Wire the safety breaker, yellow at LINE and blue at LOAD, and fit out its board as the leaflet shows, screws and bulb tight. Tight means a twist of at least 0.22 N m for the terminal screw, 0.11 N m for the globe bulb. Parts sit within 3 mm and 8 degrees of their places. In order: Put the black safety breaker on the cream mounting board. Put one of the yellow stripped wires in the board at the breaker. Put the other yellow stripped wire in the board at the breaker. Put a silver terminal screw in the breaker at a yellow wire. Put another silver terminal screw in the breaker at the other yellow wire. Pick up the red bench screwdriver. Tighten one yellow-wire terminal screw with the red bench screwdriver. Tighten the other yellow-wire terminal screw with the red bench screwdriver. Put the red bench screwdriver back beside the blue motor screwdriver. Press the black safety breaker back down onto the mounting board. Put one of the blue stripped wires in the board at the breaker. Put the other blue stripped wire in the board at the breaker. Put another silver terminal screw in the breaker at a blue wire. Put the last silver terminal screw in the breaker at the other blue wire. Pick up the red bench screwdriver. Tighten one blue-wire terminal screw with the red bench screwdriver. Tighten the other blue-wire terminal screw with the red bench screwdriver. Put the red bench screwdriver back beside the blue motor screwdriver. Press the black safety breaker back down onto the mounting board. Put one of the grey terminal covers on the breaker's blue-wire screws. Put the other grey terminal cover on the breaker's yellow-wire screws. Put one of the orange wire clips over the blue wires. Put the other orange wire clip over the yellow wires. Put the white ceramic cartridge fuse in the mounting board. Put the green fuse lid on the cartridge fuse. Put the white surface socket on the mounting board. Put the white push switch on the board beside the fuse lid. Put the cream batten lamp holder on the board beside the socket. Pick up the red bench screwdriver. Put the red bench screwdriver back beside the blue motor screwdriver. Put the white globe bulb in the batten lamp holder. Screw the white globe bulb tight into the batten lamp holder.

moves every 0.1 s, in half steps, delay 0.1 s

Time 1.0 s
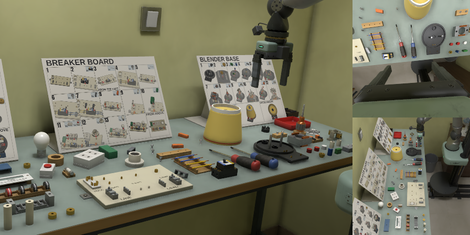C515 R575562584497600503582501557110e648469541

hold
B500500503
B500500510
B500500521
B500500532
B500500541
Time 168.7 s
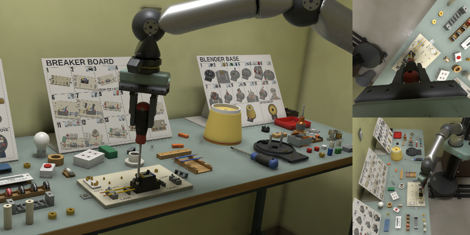C515 R487578509499600496402500521032e575502522

R498510499501558498500
R502510501500558500500
R502510501500558500500
R503510500500558500500
R498510499501558498500
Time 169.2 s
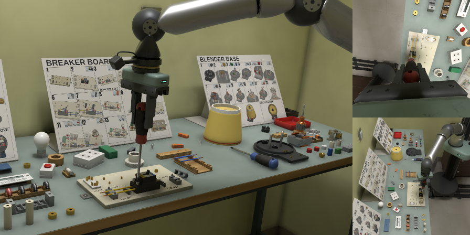C515 R487578509498600496423501564032e575501519

R498510499501558498500
R498510499501558498500
R502510501500558500500
R502510501500556500500
R502510501500558500500
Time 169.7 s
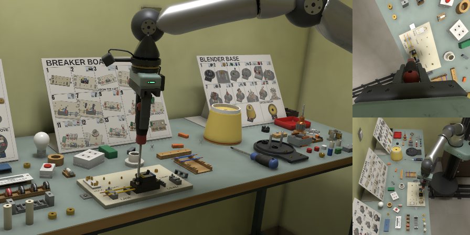C515 R486578509497600498473501596032e575501516

R498510499501558498500
R500510500501558498500
R503510500500558500500
R502510501500558500500
R501510498501558498500
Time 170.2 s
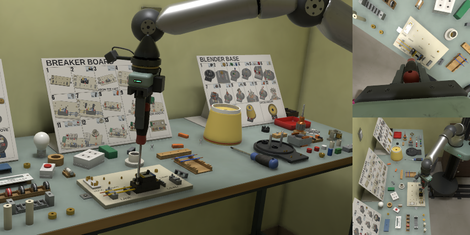C515 R486578509496600500521501598032e575501514

R501512498501556498500
R503510500500556500500
R500510503498558499500
R500510497501558498500
R501510498501558498500
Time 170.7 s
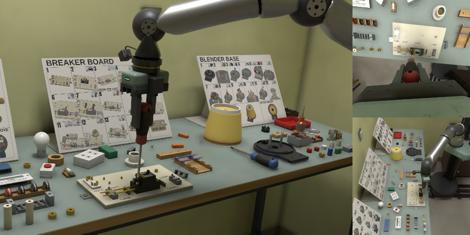C515 R486578510497600501572501569032e575501512

R501512498501558498500
R500510503498558499500
R500510497501558498500
R501510498501558498500
R503510500500558500500
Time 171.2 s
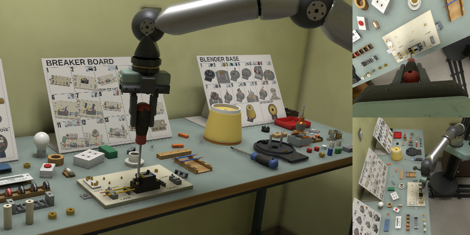C515 R486578510499600503598501521032e575502509

R500510503498556499500
R497510500500556497500
R501510498501558498500
R504510498502558501500
R503510500500558500500
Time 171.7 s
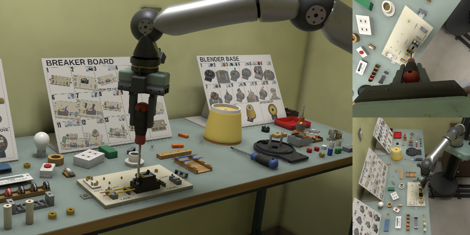C515 R486578511501600503596500474032e575503507

R498512499500558497500
R497506500500542497500
R500500497501516498500
R503498500500498500500
R501498498500492500500
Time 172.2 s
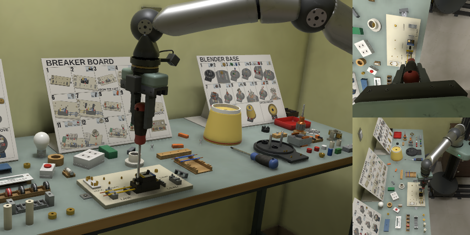C515 R486578511502600503575500434032e575504505

R503496500500494500500
hold
R500496500
R499494502
hold
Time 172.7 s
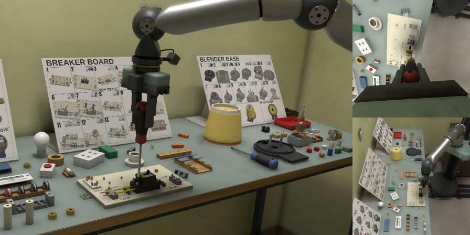C515 R487578510502600503578501437032e575502505

hold
hold
hold
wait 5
R501500498500480500500
R501500498500444500500
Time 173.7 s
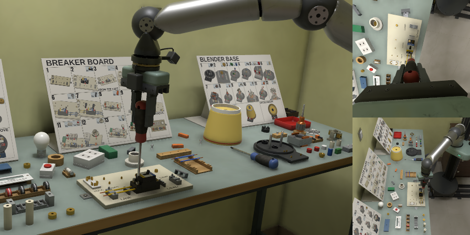C515 R487577511502600503579500439032e575502505

R500498500500420500500
R499498502500412500500
R496498502498410499500
R499500502498410499500
R503500500500412500500
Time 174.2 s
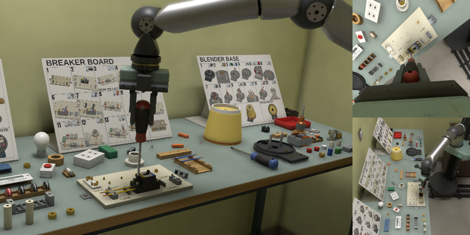C515 R486577510500600503599500511032e575502508

R501498498500412500500
R500500500500412500500
R500502500500412500500
R501498498500410500500
R500498500500410500500
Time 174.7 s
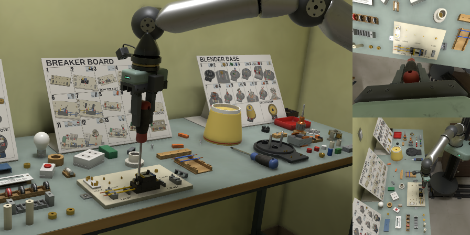C515 R486577510497600502557500582032e575501512

R499500502500412500500
R500500500500412500500
R501500498500412500500
R500500500500412500500
R500498500500410500500
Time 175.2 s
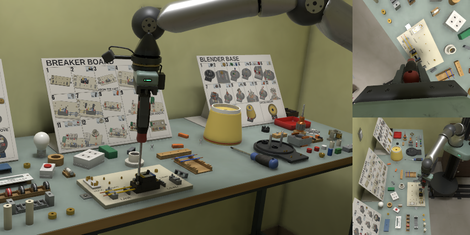C515 R486577509497600499476500597032e575501516

R500500500500410500500
R502500501500412500500
R500500500500412500500
R499500502500410500500
R499500502500410500500
